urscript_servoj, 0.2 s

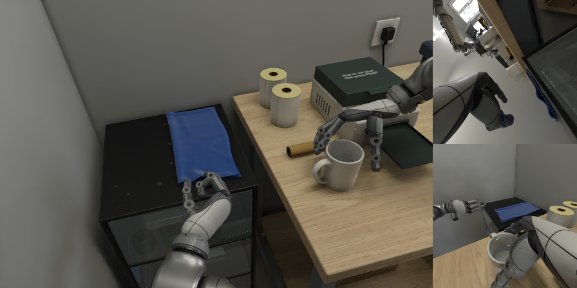R joints -49 50 35 133 95 -55 5, 279 -459 79, 0 57 -82, 100 0 0, 104, tips 9 -10 133, 25 112 135, 7 113 135, -12 113 131. L joints 26 8 -65 93 27 2 -84, 532 -251 72, 81 -59 2, 58 79 -17, 16, tips 15 -28 135, 17 -74 135, 7 -47 80, -11 -43 71. Torso joints 821. Camera 233 97 562, 44 -62 -65, -85 -53 -7
servoj([-0.8531, 0.8645, 0.6087, 2.3206, 1.6639, -0.9629, 0.0818]) # right
rq_move(0) # right
set_thumb([0.009, -0.010, 0.133]) # right
set_index([0.025, 0.112, 0.135]) # right
set_middle([0.007, 0.113, 0.135]) # right
set_ring([-0.012, 0.113, 0.131]) # right
servoj([0.4569, 0.1451, -1.1361, 1.6190, 0.4773, 0.0425, -1.4589]) # left
rq_move(215) # left
set_thumb([0.015, -0.028, 0.135]) # left
set_index([0.017, -0.074, 0.135]) # left
set_middle([0.007, -0.047, 0.080]) # left
set_ring([-0.011, -0.043, 0.071]) # left
set_torso([0.821])

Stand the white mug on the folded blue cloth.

servoj([-0.8449, 0.8506, 0.5731, 2.3142, 1.6339, -0.9496, 0.0709]) # right
set_thumb([0.008, -0.010, 0.133]) # right
set_ring([-0.012, 0.112, 0.132]) # right
servoj([0.4569, 0.1452, -1.1365, 1.6187, 0.4774, 0.0439, -1.4592]) # left
